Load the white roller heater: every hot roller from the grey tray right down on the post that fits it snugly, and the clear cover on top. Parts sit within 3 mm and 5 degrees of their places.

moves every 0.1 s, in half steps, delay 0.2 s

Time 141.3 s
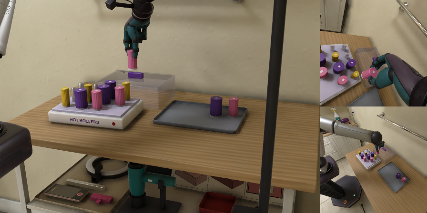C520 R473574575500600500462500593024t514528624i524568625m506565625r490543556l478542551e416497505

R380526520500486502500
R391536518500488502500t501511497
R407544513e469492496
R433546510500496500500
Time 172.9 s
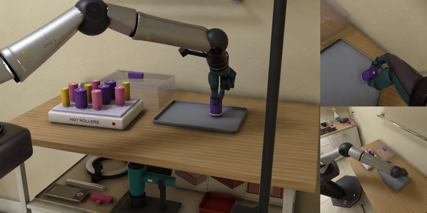C520 R546608561500600500536500593032t514522625i524569625m506569625r490541557l479541552e456535513

R431394504500494500500
R418396506500484500500
R406408509500478500500t502514497r500501500
R396420513500474500500t502516497i498490498
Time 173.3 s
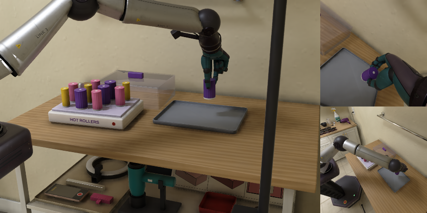C520 R539593561500600500535500594032t514522624i524569625m506569625r490542556l478542551e448524514

R387436517498472502500t503517496i498489497m500494498e425434495
R382448522498472502500t503518496e425440495
R376460525498472500500e425444493
R375468527500472500500t502518496e426448486
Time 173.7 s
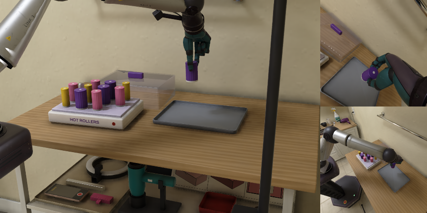C520 R524580563501600500523500597032t515522624i524569626m506569625r490543556l478542551e437512512

R373474528500472500500e427452484
R373478528500472502500
R375482525500472502500
R375486525500472502500
